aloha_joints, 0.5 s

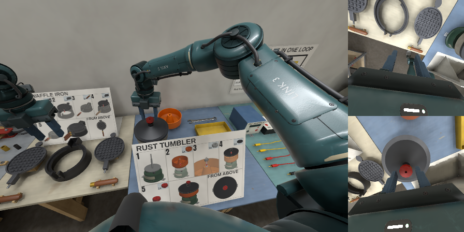R joints 109 3 -128 63 -55 69 67, 554 -34 237, 0 0 -100, -34 -94 0, 48. L joints 119 51 -123 93 -73 80 35, 493 303 289, 1 0 -100, -1 -100 0, 46. Torso joints 459. Base. Head -16 41. Camera 111 -23 615, 73 -21 -66, -27 -96 0
[2.072, 0.886, -2.144, 1.617, -1.267, 1.388, 0.607, 0.42, 1.898, 0.055, -2.226, 1.103, -0.953, 1.206, 1.161, 0.43, 0.459, 0.000, 0.000, 0.000, -0.278, 0.715]

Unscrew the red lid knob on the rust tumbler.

[2.071, 0.886, -2.145, 1.618, -1.268, 1.386, 0.608, 0.42, 1.844, 0.064, -2.189, 1.096, -1.022, 1.201, 1.186, 0.43, 0.460, 0.000, 0.000, 0.000, -0.278, 0.713]
